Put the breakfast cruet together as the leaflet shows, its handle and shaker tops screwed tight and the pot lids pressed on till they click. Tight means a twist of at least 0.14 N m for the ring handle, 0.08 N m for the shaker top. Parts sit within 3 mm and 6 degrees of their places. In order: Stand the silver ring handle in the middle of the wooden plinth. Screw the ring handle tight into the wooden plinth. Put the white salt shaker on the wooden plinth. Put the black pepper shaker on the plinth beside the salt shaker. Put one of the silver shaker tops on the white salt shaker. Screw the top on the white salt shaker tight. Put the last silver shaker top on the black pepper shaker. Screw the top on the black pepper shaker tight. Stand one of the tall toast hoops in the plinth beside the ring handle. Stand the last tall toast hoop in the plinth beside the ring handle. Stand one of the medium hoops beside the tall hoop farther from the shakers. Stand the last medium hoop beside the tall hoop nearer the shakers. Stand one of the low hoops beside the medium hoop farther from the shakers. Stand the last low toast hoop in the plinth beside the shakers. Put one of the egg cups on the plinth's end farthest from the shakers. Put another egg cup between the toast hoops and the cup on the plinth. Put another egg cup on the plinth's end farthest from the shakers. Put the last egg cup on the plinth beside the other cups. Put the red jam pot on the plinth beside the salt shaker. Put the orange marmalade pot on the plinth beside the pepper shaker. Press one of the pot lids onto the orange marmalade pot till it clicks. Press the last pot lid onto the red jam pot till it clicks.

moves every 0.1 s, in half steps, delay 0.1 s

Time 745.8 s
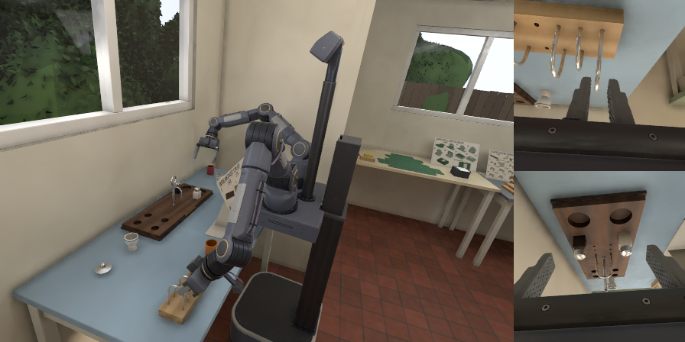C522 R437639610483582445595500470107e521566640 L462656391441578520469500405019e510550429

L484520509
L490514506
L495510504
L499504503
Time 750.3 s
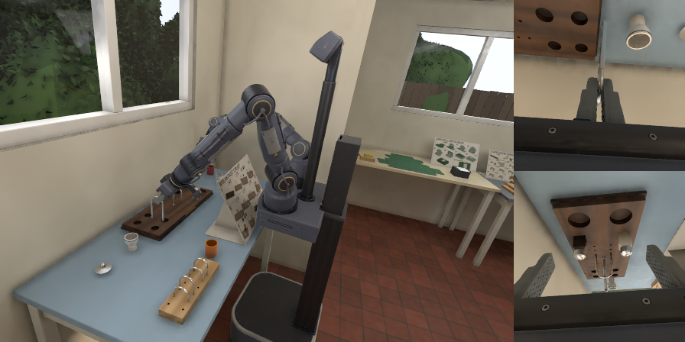C522 R437639610483582445595500470107e521566640 L418635475441579518470499405005e504529459

L516520595
L517520599
L517518599
L514516596
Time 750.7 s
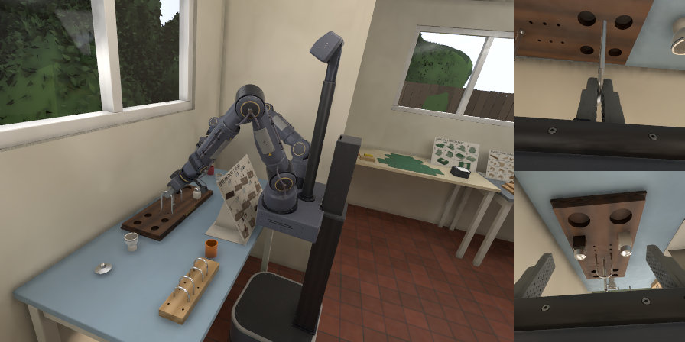C522 R437639610483582445595500470107e521566640 L421640497441579518470499405005e498530463

L515520598
L512524592
L500528593e440532542
L481530586
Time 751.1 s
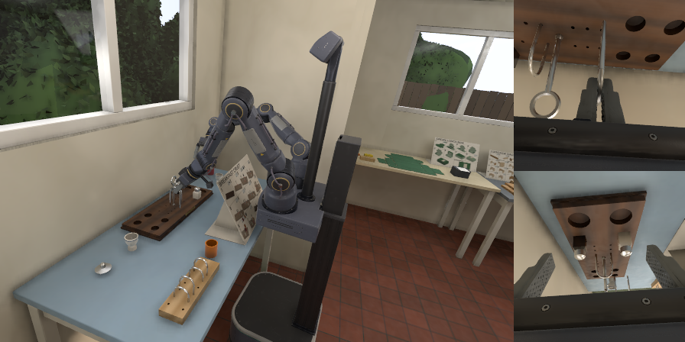C522 R437639610483582445595500470107e521566640 L423645518441579518470499405005e488534471

L466532568
L457530544
L464526523
L479520513
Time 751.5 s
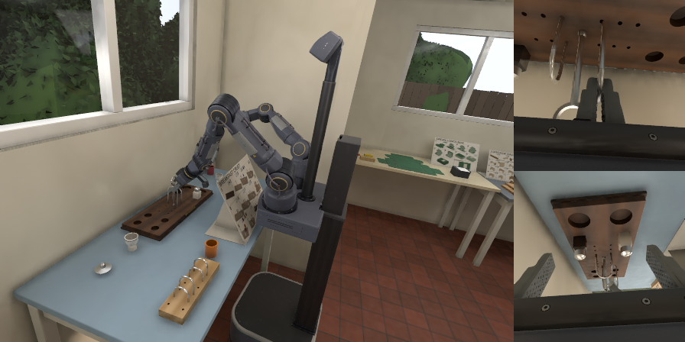C522 R437639610483582445595500470107e521565640 L415653531441579518470500405005e476542481

L493510505
hold
hold
hold
hold
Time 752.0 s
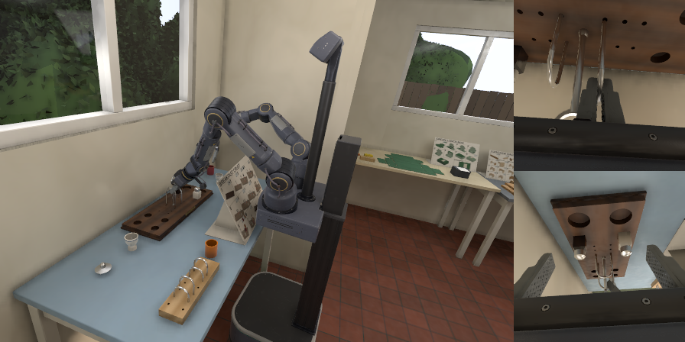C522 R437639610483582445595500470107e521565640 L413655532441579518470500405005e473545482

L501498497
hold
L501498497
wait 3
L498500501
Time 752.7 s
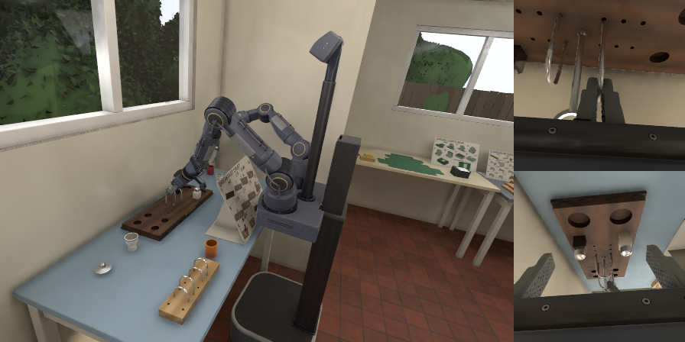C522 R437639610483582445595500470107e521565640 L413655532441579518470500405005e473545482

L496500502
L498500501
hold
L502504499
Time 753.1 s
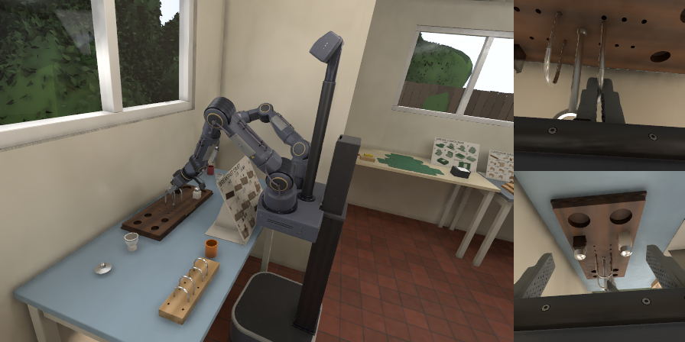C522 R437639610483582445595500470107e521565640 L412655532441579518470500405005e472545483

L502506499
L503508501
L504506500
L504506498
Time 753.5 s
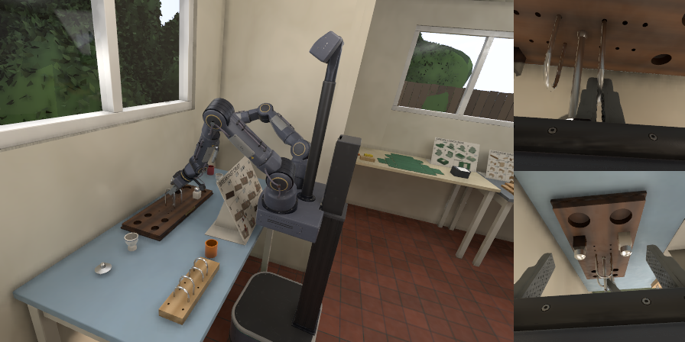C522 R437639610483582445595500470107e521565640 L412657532441579518470500405005e471546483

L501508497
L501506497
L501504497
L502504499
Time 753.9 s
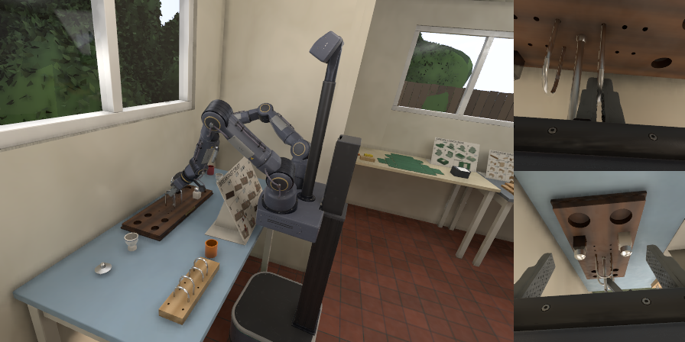C522 R437639610483582445595500470107e521565640 L412658532441579518470500405005e470548482

L502504499
hold
L502502499
L502504499
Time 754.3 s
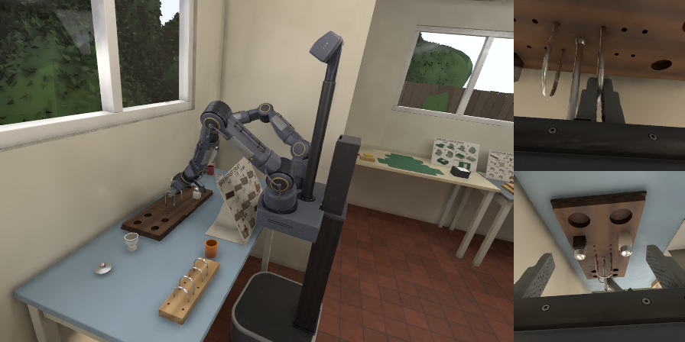C522 R437639610483582445595500470107e521565640 L412659532441579518470500405005e470549482

L502504499
L502504499
L502506499
L502498499
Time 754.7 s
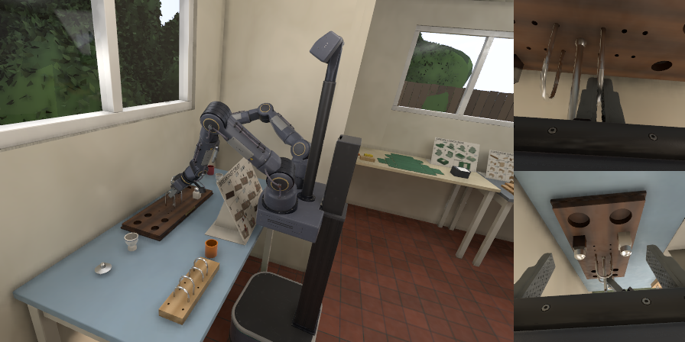C522 R437639610483582445595500470107e521565640 L412660532441578518470499405005e469549482

L502496499
hold
hold
hold
hold
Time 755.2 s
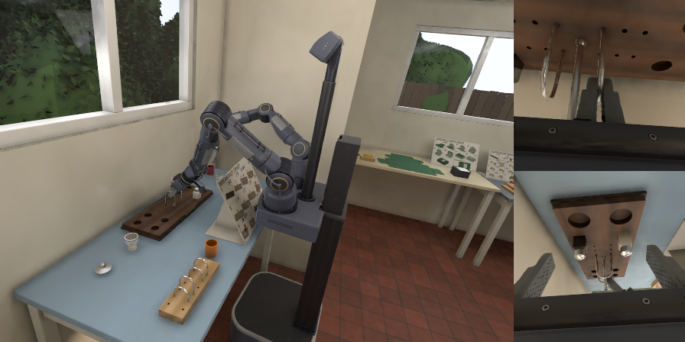C522 R437639610483582445595500470107e521565640 L412660532441579518470500405005e469549482

L502498499500500500514
L502496499500500500506
hold
hold
hold
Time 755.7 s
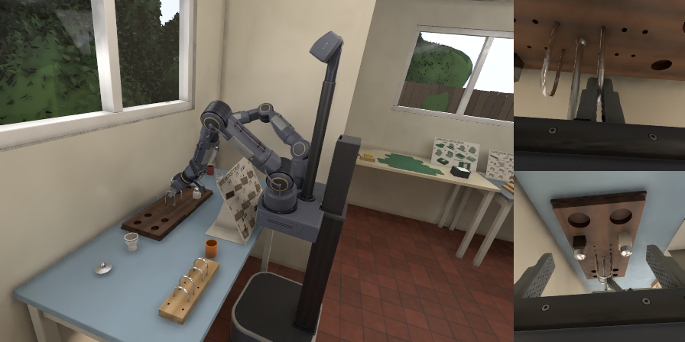C522 R437639610483582445595500470107e521565640 L412659532441579518470500405010e470549482

hold
hold
L506492498
L511484495
L521472493
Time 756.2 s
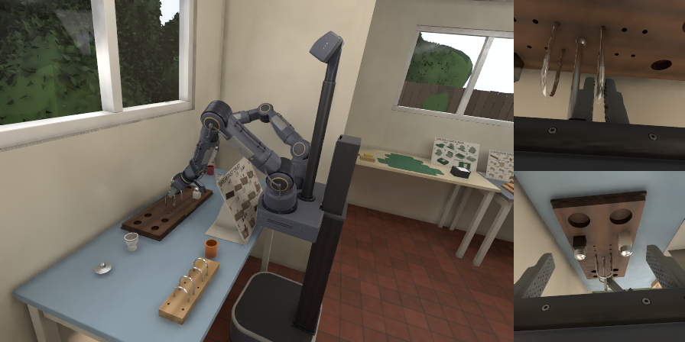C522 R437639610483582445595500470107e521565640 L413659532441579518470500405011e470548482

L525466492
L517476495
hold
L502498499
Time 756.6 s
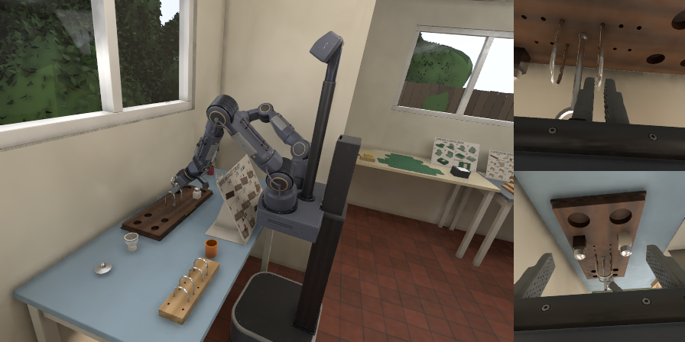C522 R437639610483582445595500470107e521565640 L417653531441579518470500405011e475543481

hold
L504496500500500500504
L514486496
L523474488
